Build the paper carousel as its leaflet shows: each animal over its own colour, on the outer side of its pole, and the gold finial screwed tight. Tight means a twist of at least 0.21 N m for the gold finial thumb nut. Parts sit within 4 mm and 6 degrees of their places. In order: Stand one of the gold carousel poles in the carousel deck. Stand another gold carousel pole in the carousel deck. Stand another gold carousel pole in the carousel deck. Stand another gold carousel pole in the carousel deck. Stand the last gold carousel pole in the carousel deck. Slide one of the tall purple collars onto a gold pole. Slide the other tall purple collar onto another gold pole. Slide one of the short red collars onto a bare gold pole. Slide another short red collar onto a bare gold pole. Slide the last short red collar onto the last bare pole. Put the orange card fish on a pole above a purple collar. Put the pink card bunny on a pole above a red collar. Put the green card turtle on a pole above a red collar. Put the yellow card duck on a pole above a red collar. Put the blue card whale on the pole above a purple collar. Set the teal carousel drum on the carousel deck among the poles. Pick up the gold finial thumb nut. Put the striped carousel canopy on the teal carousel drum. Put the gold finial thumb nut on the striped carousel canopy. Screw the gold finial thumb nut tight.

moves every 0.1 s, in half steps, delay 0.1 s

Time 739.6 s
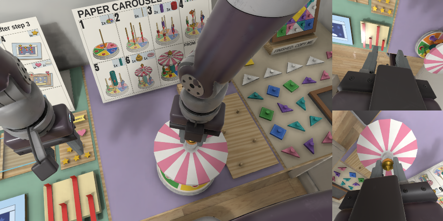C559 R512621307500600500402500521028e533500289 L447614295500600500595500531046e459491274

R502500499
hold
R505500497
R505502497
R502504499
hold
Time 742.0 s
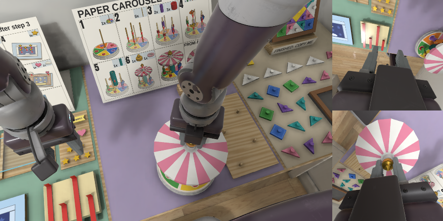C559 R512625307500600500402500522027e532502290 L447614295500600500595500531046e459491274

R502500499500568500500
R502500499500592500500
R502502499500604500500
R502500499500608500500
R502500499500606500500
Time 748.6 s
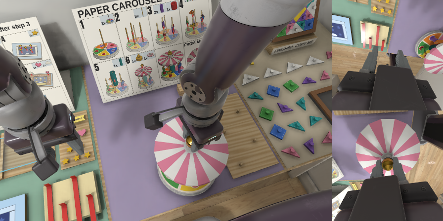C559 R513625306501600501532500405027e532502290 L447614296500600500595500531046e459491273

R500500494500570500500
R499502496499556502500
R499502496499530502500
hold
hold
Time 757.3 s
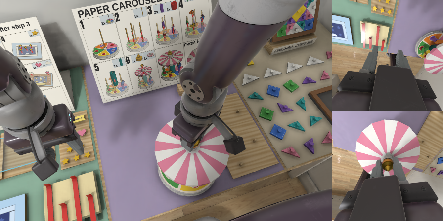C559 R513625306500600500577500564027e532502291 L447614296500600500595500531046e459491274

R502498499499582502500
R501498498499582502500
R501498496500582500500
R501498498502582501500
R502498499502582501500
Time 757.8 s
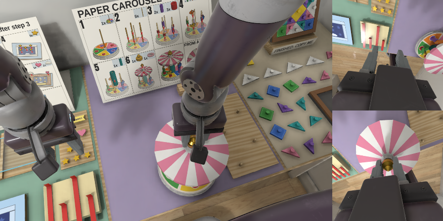C559 R513625307500600500600500494027e532502291 L447614296500600500595500531046e459491273

R502498499499582502500
R502498499499580502500
R501498498500582500500
R501498498500582500500
R501498498502582501500
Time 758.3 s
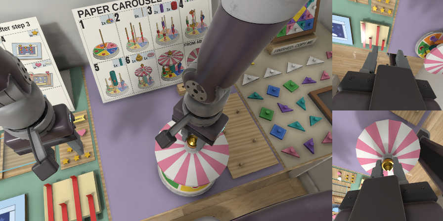C559 R513625307500600500569500428027e532502291 L447614295500600500595500531046e459491274

R502498499502582501500
R500498500500582500500
R500496500500582500500
R501498498500566500500
R501498498502534501500
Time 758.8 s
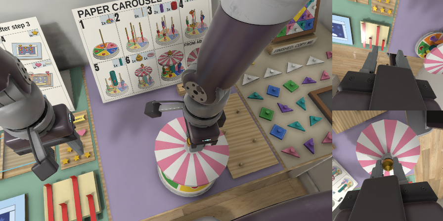C559 R513625306500600500503500400027e532502291 L447614295500600500595500531046e459491274

hold
hold
R502496501500500500500
hold
hold
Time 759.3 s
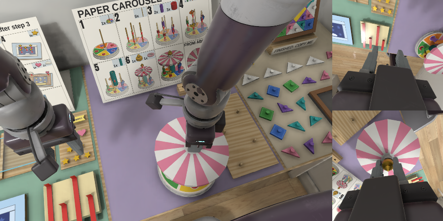C559 R513625306500600500493500400027e532502291 L447614295500600500595500531046e459491274

R502498499500500500515
hold
hold
hold
hold
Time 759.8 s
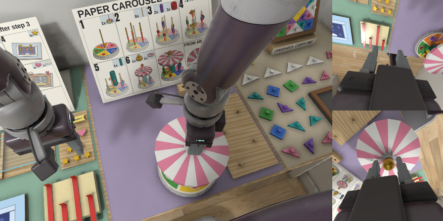C559 R513625306500600500493500400042e532502291 L447614295500600500595500531046e459491274

hold
hold
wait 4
R501500498500488500500
R501500498500464500500
R501498498500444500500
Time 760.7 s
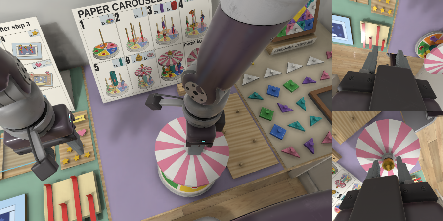C559 R513625306500600500505500400042e532502291 L447614295500600500595500531046e459491274

R500498500500438500500
R498498499500436500500
R499498498499436502500
R501498498499436502500
R502498499500438500500
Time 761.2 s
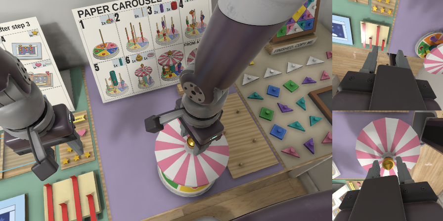C559 R513625306500600500559500419042e532502291 L447614295500600500595500531046e459491274

R502498501500438500500
R502498499500436500500
R502500499500436500500
R502500499500438500500
R501498498500438500500
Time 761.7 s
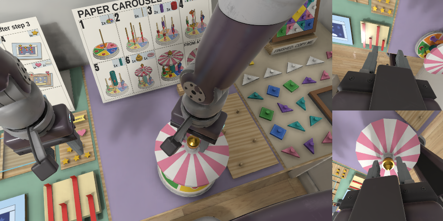C559 R513625306500600500591500459042e531502291 L447614295500600500595500531046e459491274

R501498498500436500500
R502498499500436500500
R502498499500438500500
R502498499500438500500
R502500499500436500500
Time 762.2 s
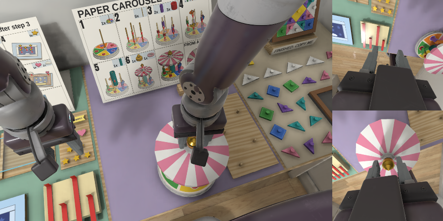C559 R513625306500600500598500521042e531502291 L447614295500600500595500531046e459491274

R502500499500436500500
R502498501500436500500
R502498501500438500500
R502498499500438500500
R501498498500436500500
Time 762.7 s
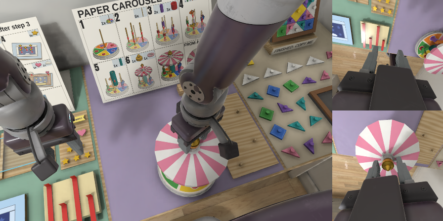C559 R513625306500600500570500572042e531502291 L447614295500600500595500531046e459491274

R501498498500436500500
R502500499500438500500
R505500497500438500500
R503498497500436500500
R502498499500448500500
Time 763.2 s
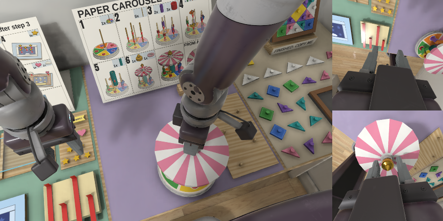C559 R513625306500600500519500598042e531502291 L447614295500600500595500531046e459491274

R502498501500472500500
hold
hold
hold
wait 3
R502498499500500500495
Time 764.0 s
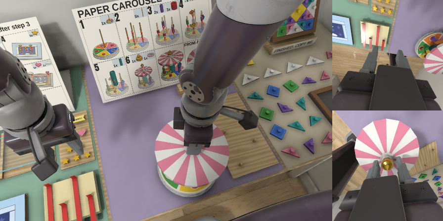C559 R513625306501600500506500600042e531502291 L447614295500600500595500531046e459491274

hold
R502500499500500500495
hold
R502498499500500500495
hold
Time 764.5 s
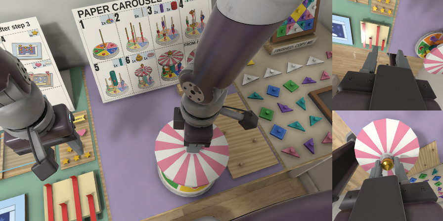C559 R513625306501600500506500600028e531502291 L447614295500600500595500531046e459491274

R502498501500500500495
R502498501
hold
hold
hold
